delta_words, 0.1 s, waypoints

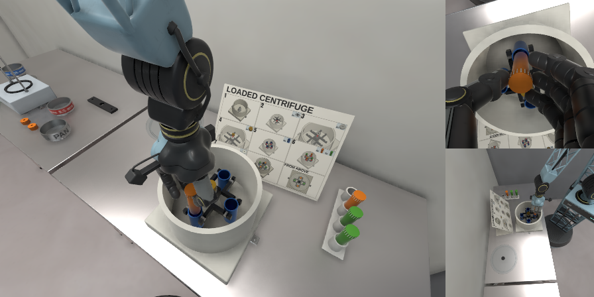R -65 397 240, -1 100 -1, -65 0 76, 28, tips 0 -26 176, 30 19 177, 0 26 178, -30 19 177. Camera 640, 1 74 68, 100 -1 0

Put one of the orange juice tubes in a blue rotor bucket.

R left 1 down 9 close 15t500505498i500501500m500490497r500501500
